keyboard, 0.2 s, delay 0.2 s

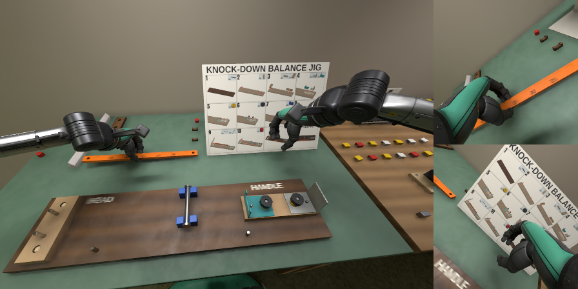R 189 316 324, -1 100 0, -28 0 96, 30, tips 15 24 124, 24 70 125, 7 69 125, -10 40 66, -21 39 59. L -265 405 343, 0 100 0, 16 0 -99, 17, tips 15 -31 124, 24 -63 126, 7 -63 125, -10 -43 56, -22 -42 51. Base. Head -5 38. Camera 437, 1 72 70, 100 -1 0

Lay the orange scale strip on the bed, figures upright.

L> x15 thumb -1 1 0
